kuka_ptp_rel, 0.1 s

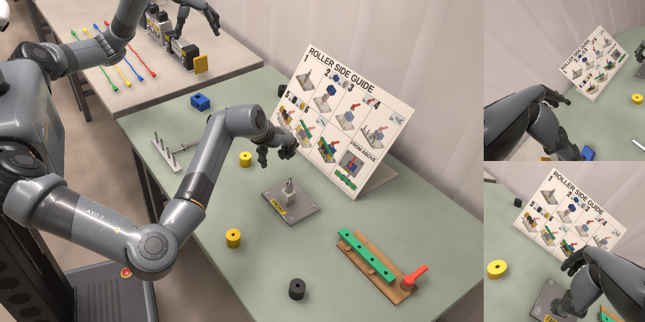R joints 53 47 -46 101 48 -72 41, 662 -106 137, 1 3 -100, 96 28 2, 56, tips 16 11 123, 27 83 125, 6 83 124, -13 40 66. L joints 47 52 -3 121 56 -115 40, 543 270 338, 0 0 -100, -100 0 0, 96, tips 17 13 122, 29 -106 123, 6 -107 125, -18 -107 121. Torso joints 606. Base. Camera 348 -838 892, 21 69 -70, 96 -29 0

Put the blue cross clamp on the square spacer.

R: PTP_REL {A1 0.38, A2 -2.16, A3 -1.40, A4 0.74, A5 -2.21, A6 -1.29, A7 2.71}
R: GRIP(59.4)
R: SET_middle({middle_x 0.0, middle_y 0.9, middle_z 0.0})
